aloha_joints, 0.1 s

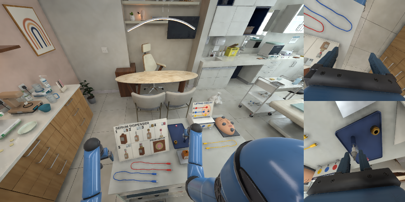R joints 34 7 98 4 -86 -10, 480 -465 110, 31 -13 -94, 39 92 0, 28. L joints -3 8 106 0 -114 3, 471 197 144, 0 0 -100, 0 100 0, 94. Torso joints 843. Base. Camera 112 -26 900, 74 -24 -63, -31 -95 0
[-0.047, 0.135, 1.852, 0.000, -1.988, 0.047, 1.00, 0.588, 0.121, 1.718, 0.062, -1.498, -0.177, 0.30, 0.843, 0.000, 0.000, 0.000]

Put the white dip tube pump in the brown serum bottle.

[-0.047, 0.135, 1.853, 0.000, -1.988, 0.047, 1.00, 0.588, 0.122, 1.720, 0.062, -1.500, -0.177, 0.26, 0.843, 0.000, 0.000, 0.000]
